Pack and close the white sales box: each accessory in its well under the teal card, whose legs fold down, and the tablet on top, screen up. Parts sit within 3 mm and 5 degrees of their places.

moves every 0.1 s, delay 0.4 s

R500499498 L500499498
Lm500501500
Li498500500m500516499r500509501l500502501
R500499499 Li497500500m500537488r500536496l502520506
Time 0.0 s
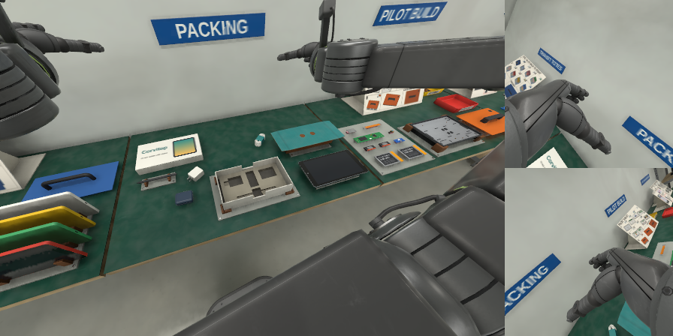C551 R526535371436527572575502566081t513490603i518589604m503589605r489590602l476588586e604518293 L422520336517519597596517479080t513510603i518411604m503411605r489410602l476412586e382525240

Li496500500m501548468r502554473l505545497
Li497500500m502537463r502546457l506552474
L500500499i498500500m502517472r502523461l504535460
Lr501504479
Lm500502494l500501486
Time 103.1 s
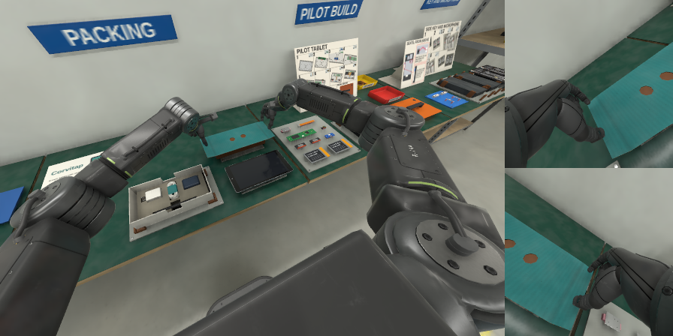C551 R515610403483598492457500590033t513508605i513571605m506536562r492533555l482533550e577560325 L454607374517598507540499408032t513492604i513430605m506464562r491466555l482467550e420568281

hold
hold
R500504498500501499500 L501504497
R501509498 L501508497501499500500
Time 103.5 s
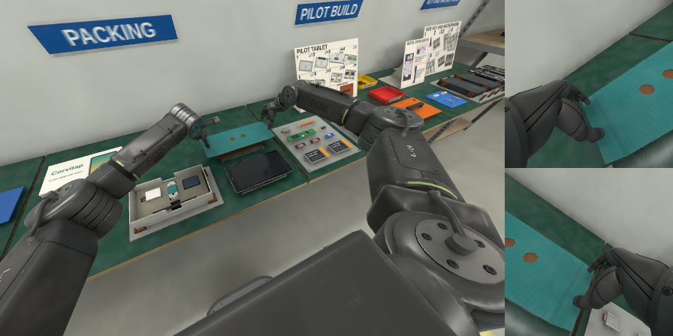C551 R515611403483598492457500590033t513508605i513571605m506536562r492533555l482533550e577561325 L455611375518598507542499409032t513492604i513430605m506464562r491466555l482467550e423570281

R501513498 L501512497
R501514498 L500513497
R500512499 L500511498
R500509499 L499509498
R499507498 L500508498
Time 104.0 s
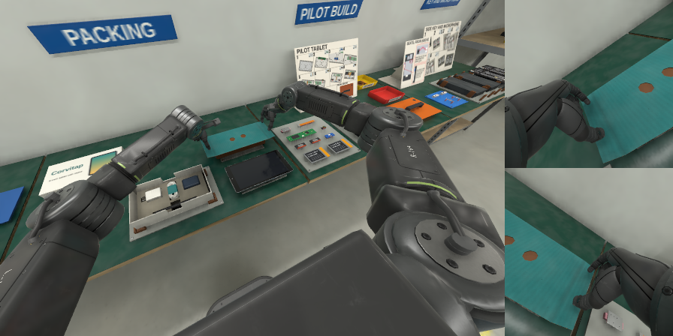C551 R515612403483598492458500591033t513508605i513571605m506536562r492533555l482533550e577561325 L455613375518598508542500409032t513492604i513430605m506464562r491466555l482467550e423571281

R499508498 L500509499
R498509498 L501510500
R497509498 L502510500t499501501e506501503
R496508497 L504509501e506499503
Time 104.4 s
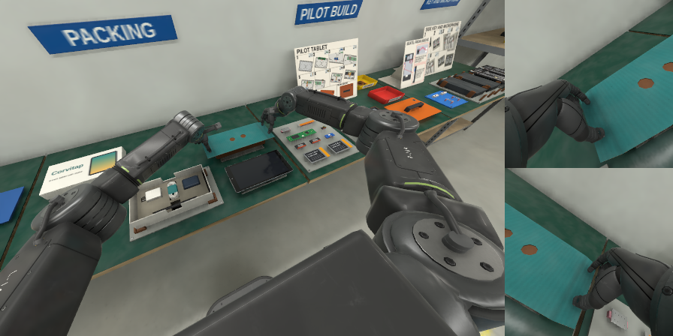C551 R516616403483598492458500591033t513508605i513571605m506536562r492533555l482533550e576563325 L455616375518598509542501409032t513492604i513430605m506464562r491466555l482467550e423573281

R495506497 L505506501e507499503
R494505496 L505504501
R494503496i500499500 L505503501500500500500
R495502496 L505502500t501500500i500501500
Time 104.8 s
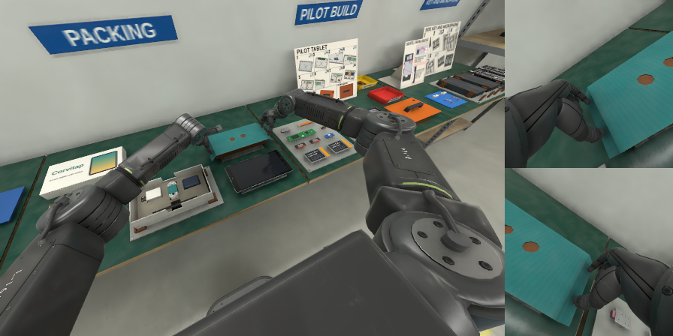C551 R515618403483598492458501591033t512508604i513571605m506536562r492533555l482533550e576564325 L455619375518598508543500410033t512492604i512429605m506464562r491466555l482467550e424574281

L503501500t502495500i501507500m500500499r500500499l500500499e505496503
R498498497 L502498500t502490499i501512499m500500497r500500498l501500498e502493502
R498494498t502500500 L501494500t502488499i502513499e501491503
R498486498 L502486499t502492499i501506500m500500497r500500498l501500498e500490503
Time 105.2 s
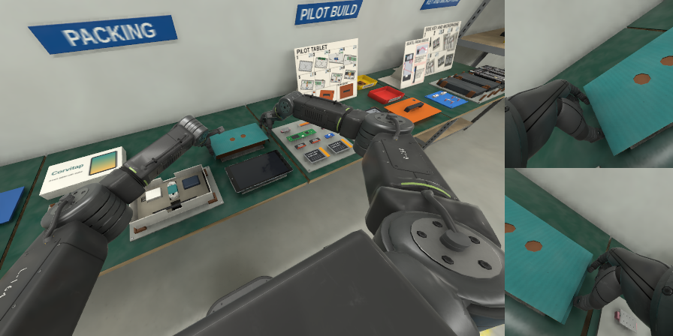C551 R514620402483598492458500591033t512508604i512571605m506536562r492533555l482533550e575564325 L457620376517598508543500410033t511492605i512429605m506464562r491466555l482467550e426574281

R497479498 L502479499t502499500i501499501m500500497r500500498l501500498e500488504
R497473497t503501500i501500500 L503474499t501503500i500496500r500500498l500500498
R496473497 L504473500t501504500i500495500m500500498r500500498
R496477497t504501500 L504477500t501505500r500499499l500499499
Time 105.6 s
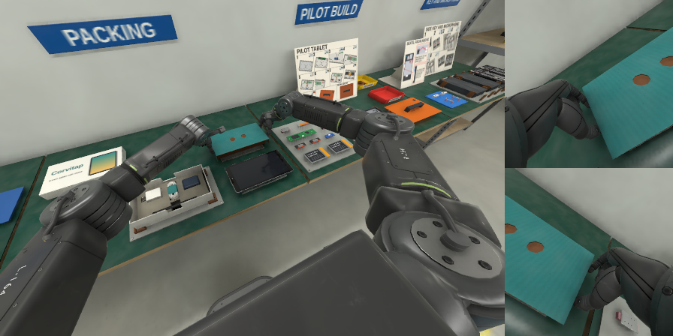C551 R513620402484598492458501591033t511508604i512570605m506536562r492533555l482533550e575564325 L457620376517598508543500410019t511484604i513440605m506464560r491466553l483467548e426572282

R497484497i502500500 L503484499t502505501i501495501m500500501l500499500
R497490497 L502490499t502505501r500500501
Li501497500m500500502r500500502l500500502
Rt504500501 Lm500500502
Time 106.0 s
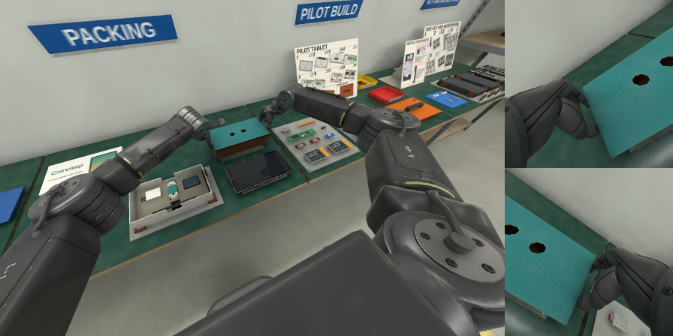C551 R513612402483598492458500591033t511508604i512571605m506536562r492533555l482532550e576562325 L458612376517598508543500410022t510484604i512436605m506464557r492466551l482467546e425568283

Lt503502500i501498500r500500502
Lm500500502
Rt504500500
R493496492i503499501 L497496493l500501501
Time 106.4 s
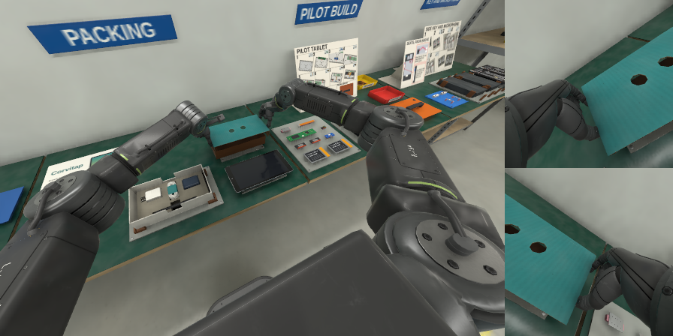C551 R513609401483598492458501591033t512508604i512571605m506536562r492533555l482532550e577560325 L458609376517598508543500410028t510489605i511433605m506464558r492466552l482466547e425566283

R485491482e502493500 L489491483t503503500
R475487470t505500500 L480487471
R467487459i502498500 L471487460r500500501
R462489452t502504500i501496500 L466490453
R459492449t501510499i501491499m500500498r500501498l500500498 L464493450e448498466
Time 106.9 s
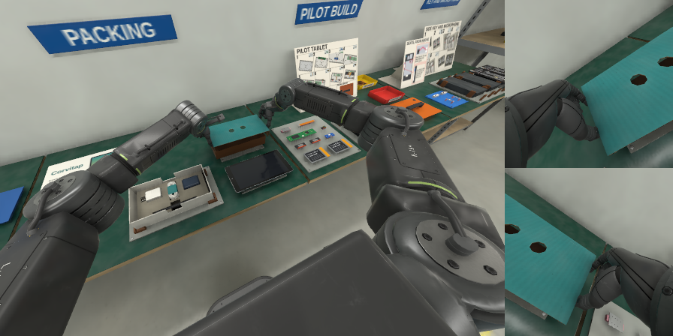C551 R512609401483598492458501591033t512508605i512571605m506536562r492533555l482532550e577560325 L458609376517598508543500410028t510488604i511432605m506464561r492466554l482467548e424566283

R459494448t501515499i501487499m500500497r500500497 L463494449499500500500e449490463
R459496448t501510499i501490499l501500498 L463495449m500500501e452486461
R459496447t501502500i501497500m500500497r500500498l501500498 L463496448
R458497447t501496500i501502500m500500497r500500498 L462497448
